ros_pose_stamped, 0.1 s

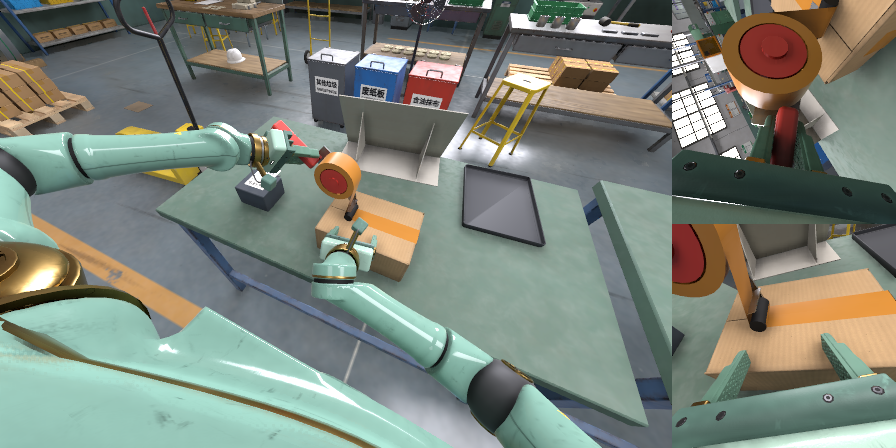R 461 133 879, 85 13 -51, 15 -99 0, 90. L 545 296 1017, 74 -52 -42, 1 64 -77, 22. Base. Head 25 52. Camera 136 32 1357, 56 26 -79, 43 -90 0
right_pose: {position: {x: 0.4611, y: 0.1327, z: 0.8789}, orientation: {x: -0.866, y: -0.064, z: -0.494, w: 0.037}}
right_gripper: {position: 0.0901}
left_pose: {position: {x: 0.5447, y: 0.2964, z: 1.0168}, orientation: {x: -0.170, y: 0.826, z: -0.391, w: 0.370}}
left_gripper: {position: 0.0224}
base: {forward: 0.0000, left: 0.0000, turn_left: 0.000}
head: {pan: 0.444, tilt: 0.907}

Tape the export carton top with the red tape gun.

right_pose: {position: {x: 0.4624, y: 0.1316, z: 0.8710}, orientation: {x: -0.872, y: -0.065, z: -0.485, w: 0.034}}
left_pose: {position: {x: 0.5464, y: 0.3240, z: 1.0070}, orientation: {x: -0.179, y: 0.822, z: -0.397, w: 0.366}}
left_gripper: {position: 0.0115}
base: {forward: -0.0001, left: 0.0001, turn_left: 0.000}
